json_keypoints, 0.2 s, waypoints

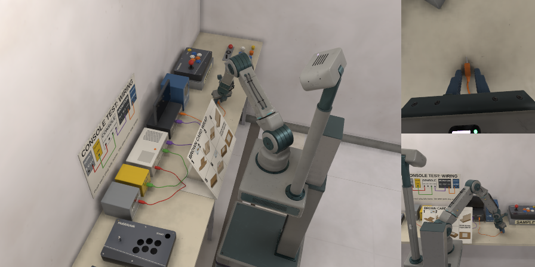R 474 -455 21, 25 -30 -92, -76 -65 0, 26. Base. Camera 28 1195 1505, 22 -66 -72, -94 -33 1
{"arm": {"points": [443.6, -419.3, 131.2, 491.5, -439.9, 20.7, 456.9, -469.9, 20.8]}, "base": [0.0, 0.0, 0.000]}

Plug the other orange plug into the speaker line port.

{"arm": {"points": [445.8, -420.6, 127.4, 493.6, -441.4, 16.9, 458.8, -471.2, 16.9]}}
